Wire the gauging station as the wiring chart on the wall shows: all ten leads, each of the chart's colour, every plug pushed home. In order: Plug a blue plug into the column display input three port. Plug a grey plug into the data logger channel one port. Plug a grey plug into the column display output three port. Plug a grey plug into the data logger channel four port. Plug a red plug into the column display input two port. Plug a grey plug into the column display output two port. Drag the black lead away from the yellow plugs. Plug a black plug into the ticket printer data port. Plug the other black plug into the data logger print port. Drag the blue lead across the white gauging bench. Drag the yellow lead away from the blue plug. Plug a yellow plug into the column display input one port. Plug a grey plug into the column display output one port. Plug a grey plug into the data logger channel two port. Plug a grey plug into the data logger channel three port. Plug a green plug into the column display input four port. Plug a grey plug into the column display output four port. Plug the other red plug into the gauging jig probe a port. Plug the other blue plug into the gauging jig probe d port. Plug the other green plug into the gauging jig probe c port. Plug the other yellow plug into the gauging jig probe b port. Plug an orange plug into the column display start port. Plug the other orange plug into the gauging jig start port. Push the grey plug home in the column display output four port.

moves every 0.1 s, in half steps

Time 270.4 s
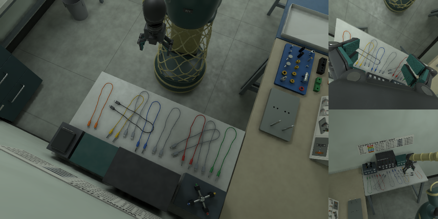C571 R493699396500600500598500478112e472589503

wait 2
R498500501 B500500501
B500500502
R499500502 B500500503
R499500504 B501500504
R497498503500502500500 B501500506
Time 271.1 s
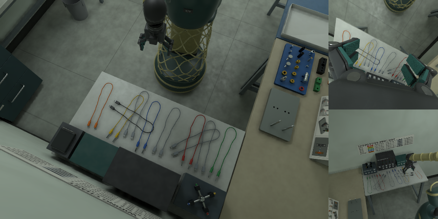C571 R493699396500600500598500479112e471589503

R493500504 B501500507
R490500505500502500500 B501500507
R488500507500502500500 B501500508
R487500509500504500500 B501500509
R484500510 B501500510
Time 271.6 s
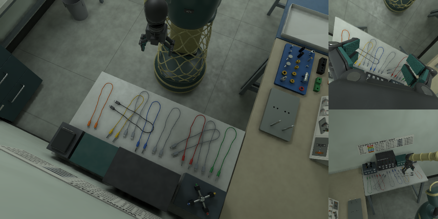C571 R494699396500600500598500479112e471588502

R484498510500504500500 B501500511
R482498511500504500500 B501500512
R480500511500504500500 B502500513
R478500512500504500500 B502500514
R475500513499504502500 B502500514
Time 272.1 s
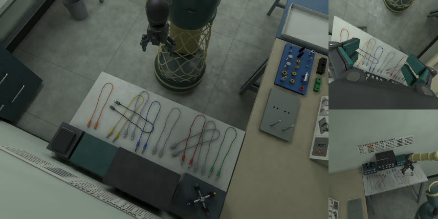C571 R496699395501600500598499480112e471588501

R474500515499506502500 B502500515
R474498517502506501500e469502513 B502500516
R470498516502506501500e436510510 B502500516
R466502515500506500500e417518510 B502500517
R468502517500506500500e412522509 B502500518
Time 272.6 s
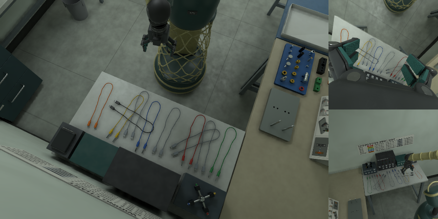C571 R496699395500600500598500480112e462590498

R469500518500506500500e412526509 B502500518
R469498518500508500500e412528509 B502500518
R465500519500508500500e410534508 B502500519
R463500520500506500500e410538506 B503500519
R463500520502506501500e412540507 B503500519
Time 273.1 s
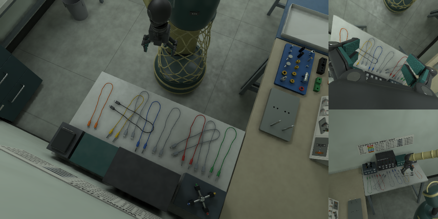C571 R497699395500600499598500481112e440598492

R465500519502508501500e415544505 B502500520
R465500519500508500500e415548505 B502500520
R463500520500508500500e417550506 B503500520
R461500519500508500500e421552505 B503500520
R461500519502508501500e423556506 B502500520
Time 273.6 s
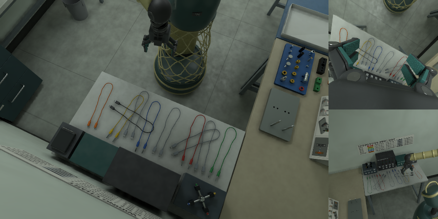C571 R497699394500600499598500481112e422611483

R462500522502508501500e427558505 B502500520
R462500522500508500500e431558506 B502500520
R461500519500506500500e434558505 B503500520
R461500519502506501500e438560504 B503500520
R463500520502508501500e442560505 B502500519
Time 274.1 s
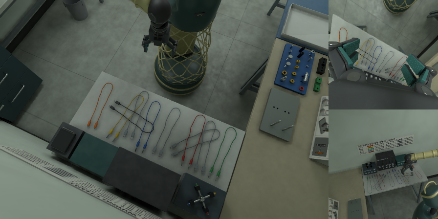C571 R497699394501600500598499482112e407627473

R464500521499508502500e446562506 B502500519
R462498522499508502500e450560506 B502500518
R463500518502508501500e454558507 B502500518
R465500519502508501500e456556506 B502500518
R467500519500506500500e460556507 B502500517
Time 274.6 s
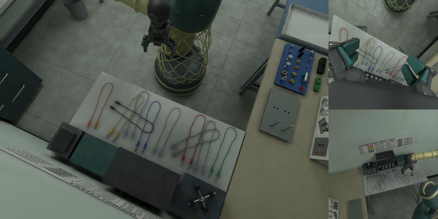C571 R497699395500600500598500481112e398643464

R468500517500506500500e462554507 B502500517
R468500517500506500500e467552507 B502500516
R468500515501506502500e469550505 B502500515
R469500518501506502500e473550506 B502500515
R472500517500506500500 B502500514
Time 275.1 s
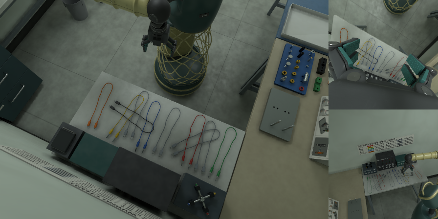C571 R497699395500600500598500481112e394658455

R473500515500506500500e475544507 B502500513
R473498515502506501500 B502500512
R475500513502506501500e482538503 B501500512
R478500512499506502500 B501500511
R479500513499504502500e486536504 B501500510
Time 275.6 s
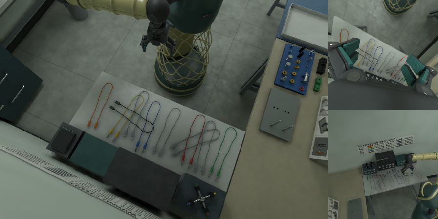C571 R496699395500600500598500480112e392669449

R481498513500504500500 B501500508
R482500511502504501500 B501500508
R483498509 B501500507
R487500509500502500500 B501500506
R488498507500504500500e492524500 B501500505
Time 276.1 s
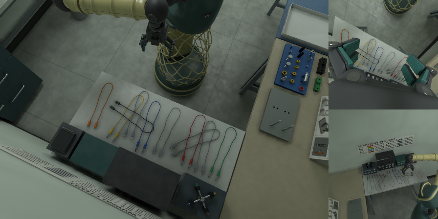C571 R495699395501600500598499480112e391677446

R488498505 B501500504
R491502503
R494500505499502502500 B500500501
R496498507
hold
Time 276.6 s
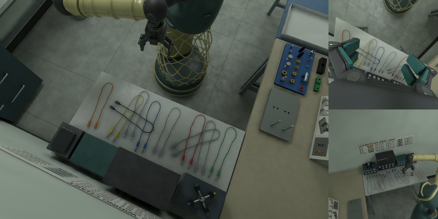C571 R493699396500600500598500478112e391681444

R499500502
R498500499
hold
hold
hold
hold
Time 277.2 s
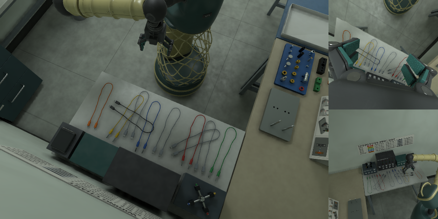C571 R493699396500600500598500479112e391681445

R502500501
R506502500501500498500
R511504497502502494500
R516506496504502493500
R523510494505502491500
R527512494505504489500
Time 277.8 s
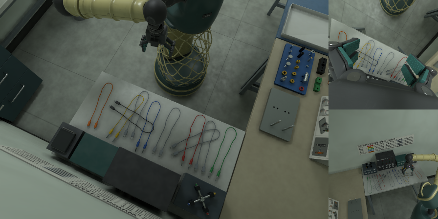C571 R496700395505600502597496477112e391681444

R531512493507504485500
R536512490508506481500e502494499
R541514488510508480500
R546514487511510478500
R549516484511512476500
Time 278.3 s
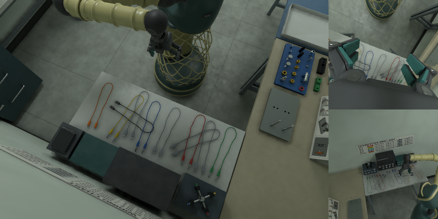C571 R506704392521597510594483470112e392679442

R550516480512514474500e504496495
R553516477513516472500
R556514473513518471500e504496493
R557514469516522469500
R558512461516526469500e506496494
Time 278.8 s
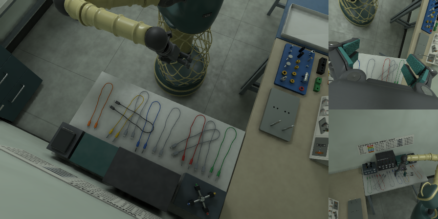C571 R521708386546587517582467453112e394677440

R554512454516528467500e506494494
R552510447516532467500
R548512439516536467500e505496489
R544516430516538467500
R537516419518542470500e510496488
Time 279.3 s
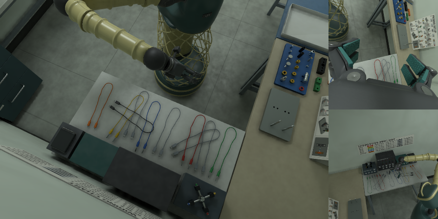C571 R534712370572568512552457426112e397674437

R526520410518546470500e509496490
R515522404517548472500
R504526399515552473500e508496488
R495534394514554475500
R487534393513556477500e512492487
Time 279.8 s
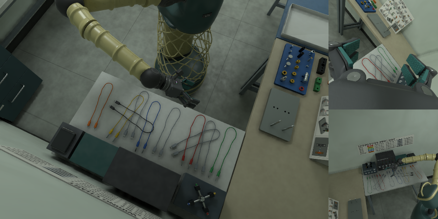C571 R537719344586548486505464407112e400672433

R479538397512556481500
R475536404512556483500
R473534417510554482500
R476532428509552484500
R476532440509552484500
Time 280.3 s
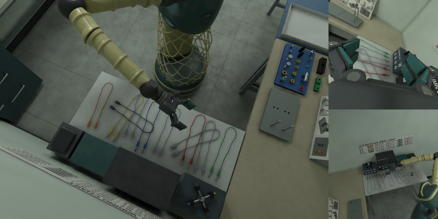C571 R531729320578538450455478413112e404670428

R478530449509550484500
R475532459511550485500
R469536465510550486500e521486479
R463536470508548488500
R458538474507546490500e520492481
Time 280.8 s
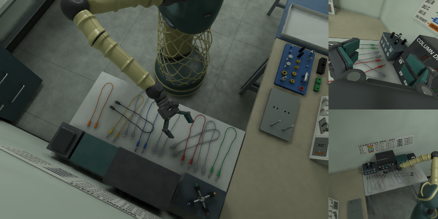C571 R523738309554535423420494441112e409667423

R453538482507546492500
R454538488504546493500
R452536494504544495500e523490478
R450538499504542495500
R451534504503540497500e523490480
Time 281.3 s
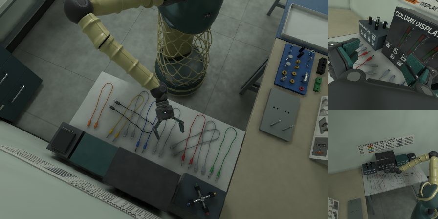C571 R510748305523536410403503477112e414665418

R449534510502538499500
R450528512500536500500e522490482
R451526516500534500500
R455524518499532502500
R461522519499530502500e520494481
